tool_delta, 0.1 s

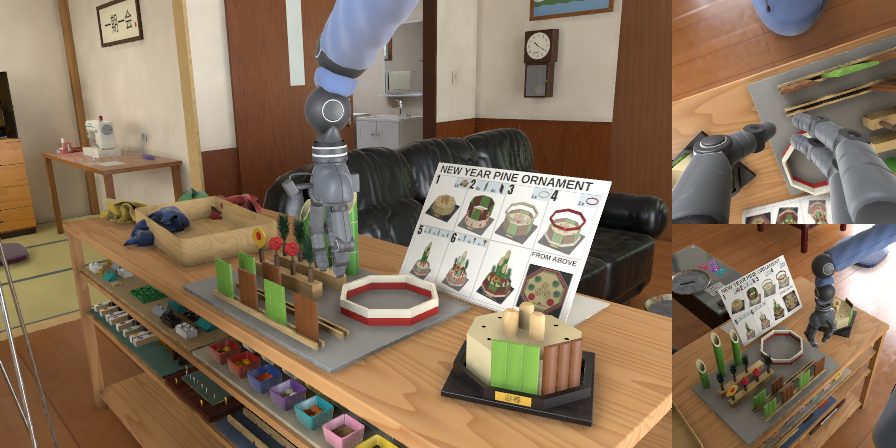R -15 313 934, 0 100 0, -33 0 94, 19, tips 0 -22 177, 15 20 178, -15 20 178. Camera 476, -1 25 97, 100 4 0

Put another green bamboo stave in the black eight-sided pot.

R522529500500500534501t500500500i500500500m500500500
